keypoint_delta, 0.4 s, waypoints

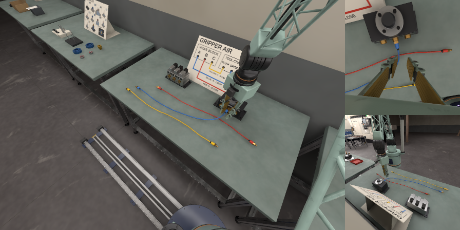R 304 631 464, 1 100 0, 49 0 -87, 34. Base. Camera 730, 0 82 58, 100 0 0

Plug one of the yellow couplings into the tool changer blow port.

R465512432525500507469500493 B500500500
